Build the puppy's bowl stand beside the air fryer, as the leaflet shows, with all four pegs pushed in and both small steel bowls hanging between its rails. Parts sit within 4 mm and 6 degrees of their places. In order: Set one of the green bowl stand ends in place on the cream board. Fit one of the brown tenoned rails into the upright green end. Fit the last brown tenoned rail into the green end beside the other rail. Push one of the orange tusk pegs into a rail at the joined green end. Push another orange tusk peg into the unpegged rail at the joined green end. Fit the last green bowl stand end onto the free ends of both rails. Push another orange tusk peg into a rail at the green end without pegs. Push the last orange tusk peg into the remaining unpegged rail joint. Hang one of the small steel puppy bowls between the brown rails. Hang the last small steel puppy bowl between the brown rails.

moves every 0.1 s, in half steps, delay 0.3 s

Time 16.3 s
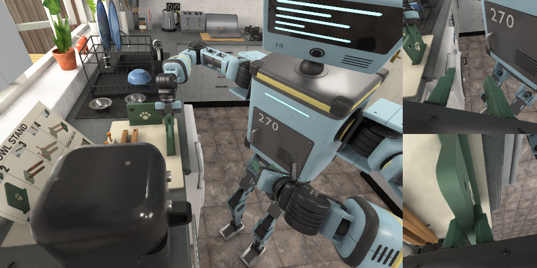C540 R473653434507590458599500515014e501598528 L553618358486540591596528502045e633598284

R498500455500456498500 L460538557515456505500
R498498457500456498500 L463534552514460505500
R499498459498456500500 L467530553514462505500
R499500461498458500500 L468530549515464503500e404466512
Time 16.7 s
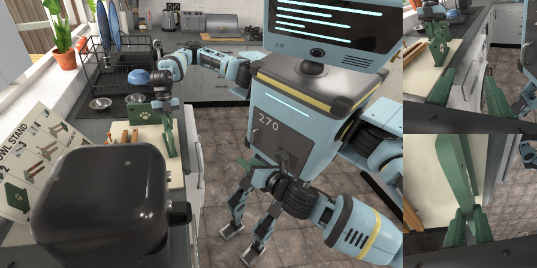C540 R473648428516590460593500537014e494596521 L544628372455528585588530537045e633605284

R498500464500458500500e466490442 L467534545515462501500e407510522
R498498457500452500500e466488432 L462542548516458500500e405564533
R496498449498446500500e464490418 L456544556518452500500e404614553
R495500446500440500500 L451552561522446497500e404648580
